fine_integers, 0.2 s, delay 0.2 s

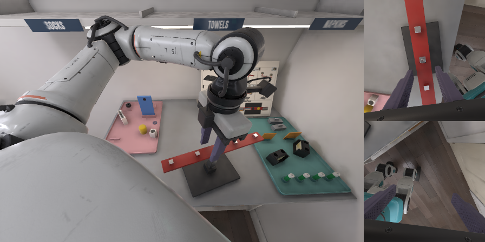R 281 -264 1108, -17 0 -98, 2 -100 0, 128. L 341 108 1041, 0 0 -100, -54 -84 0, 51. Base. Head 38 45. Camera 134 50 1358, 56 44 -71, 62 -79 0
28074,-26358,110818,-31267,-258,2720,12800,34136,10805,104092,-30089,8873,-20,5062,0,0,0,6647,7864

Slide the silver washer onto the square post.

28056,-26374,110822,-31265,-258,2714,12800,34049,11076,107542,-30296,8224,-92,5062,2,5,0,6646,7861
